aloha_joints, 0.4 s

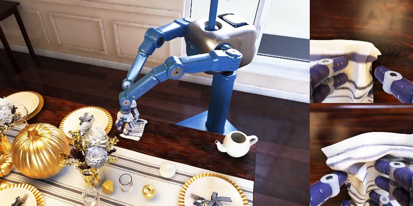R joints 107 -21 66 52 -29 -161, 652 38 22, 19 39 -90, -76 64 12, 34, tips 0 -26 146, 12 25 147, -12 25 146. L joints 98 -14 42 -4 -48 155, 711 99 24, 14 5 -99, 74 -67 7, 34, tips 0 26 146, 12 -25 147, -12 -25 147. Torso joints 704. Camera 1003 1125 1220, -32 -66 -68, -89 46 -2
[1.714, -0.243, 0.733, -0.078, -0.832, 2.704, 0.27, 0.000, 0.026, 0.146, 0.012, -0.025, 0.147, -0.012, -0.025, 0.147, 1.874, -0.369, 1.155, 0.902, -0.513, -2.804, 0.27, 0.000, -0.026, 0.146, 0.012, 0.025, 0.147, -0.012, 0.025, 0.146, 0.704]

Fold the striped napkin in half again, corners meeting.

[1.714, -0.244, 0.733, -0.078, -0.831, 2.705, 0.18, 0.000, 0.020, 0.146, 0.012, -0.020, 0.147, -0.012, -0.020, 0.147, 1.873, -0.369, 1.153, 0.901, -0.512, -2.803, 0.18, 0.000, -0.020, 0.146, 0.012, 0.020, 0.147, -0.012, 0.020, 0.146, 0.704]
